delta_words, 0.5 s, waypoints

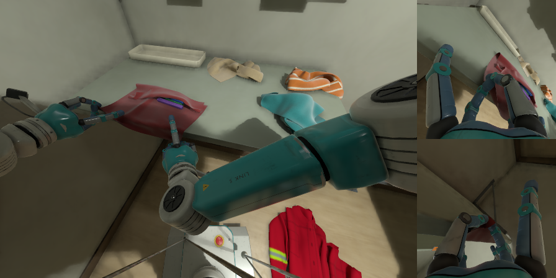R -90 333 243, -26 38 89, -96 0 -28, 0, tips 0 -5 119, 82 0 119, 0 7 121, -81 0 120. L -317 261 314, 26 31 92, 8 -95 30, 0, tips 0 7 122, 75 0 122, 0 9 109, -75 0 122. Base. Head 0 52. Camera 1054, 0 79 61, 100 0 0

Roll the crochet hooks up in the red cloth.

R left 4 up 14 near 9 ccw 1 tipright 4t500520483i503500498m500468470r496500497 L up 3 away 1 tipnear 1 tipleft 1t500472478i499500500m500516489r501500500 B500500500 E499500
